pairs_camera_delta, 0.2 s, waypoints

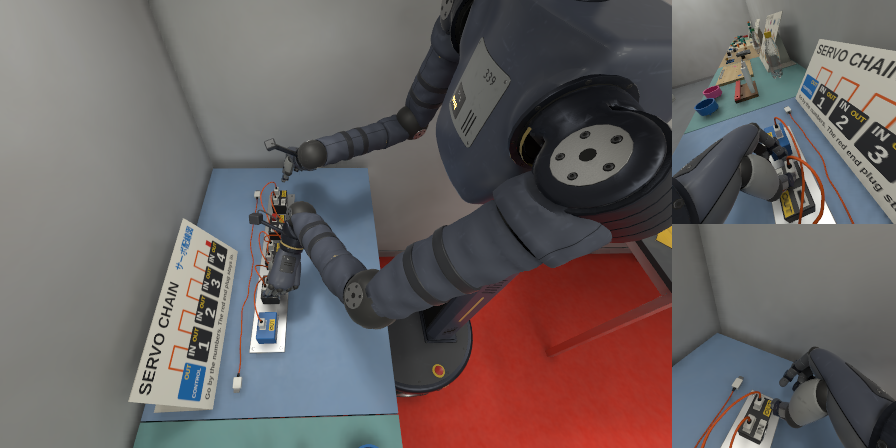R -159 -154 974, -43 54 73, -3 -81 58, 10, tips 15 29 124, 15 64 126, 7 44 74, -10 40 66, -22 39 59. L -177 169 817, -44 55 71, -3 -80 60, 3, tips 16 -34 124, 19 -58 126, 6 -46 62, -11 -44 55, -22 -42 51. Base. Camera 1560, 2 -59 -81

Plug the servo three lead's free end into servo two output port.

R: position x=-1 y=+0 z=+1 rotation rx=+0.0 ry=+0.1 rz=+0.0 grip=+1 thumb thumb_x=+1 thumb_y=-1 thumb_z=+0 index index_x=+0 index_y=+0 index_z=+0 middle middle_x=+0 middle_y=+0 middle_z=+0 ring ring_x=+0 ring_y=+0 ring_z=+0 little little_x=+0 little_y=+0 little_z=+0 | L: position x=+0 y=+5 z=+9 rotation rx=+0.2 ry=+0.3 rz=+0.0 grip=-3 thumb thumb_x=+3 thumb_y=-28 thumb_z=-12 index index_x=+2 index_y=+29 index_z=-15 middle middle_x=+0 middle_y=+0 middle_z=+0 ring ring_x=+0 ring_y=+0 ring_z=+0 little little_x=+0 little_y=+0 little_z=+0 | base forward=+0 left=+0 turn_left=+0.0
